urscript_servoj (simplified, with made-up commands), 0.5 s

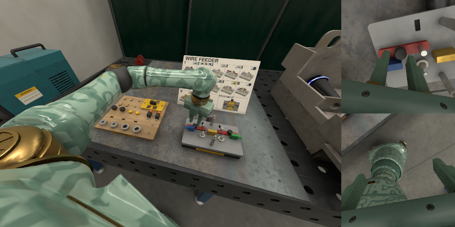R joints 136 50 -88 123 -98 126 -147, 335 -195 333, 0 0 -100, 0 -100 0, 110. L joints 93 36 -87 98 120 -109 -87, 506 158 96, 1 -1 -100, -6 -100 1, 28. Torso joints 305. Base. Head 35 44. Camera 146 47 494, 59 41 -70, 57 -82 0
right: servoj([2.3660, 0.8735, -1.5421, 2.1521, -1.7035, 2.2026, -2.5698])
right: rq_move(0)
left: servoj([1.6157, 0.6232, -1.5213, 1.7023, 2.0940, -1.8971, -1.5183])
left: rq_move(191)
set_torso([0.305])
set_base([0.000, 0.000, 0.0000])
set_head([0.6106, 0.7689])

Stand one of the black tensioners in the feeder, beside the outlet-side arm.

right: servoj([2.3660, 0.8748, -1.5425, 2.1522, -1.7040, 2.2027, -2.5712])
left: servoj([1.5983, 0.9061, -1.5069, 1.8189, 2.0930, -1.8891, -1.5179])
left: rq_move(177)
set_base([0.000, 0.000, 0.0002])
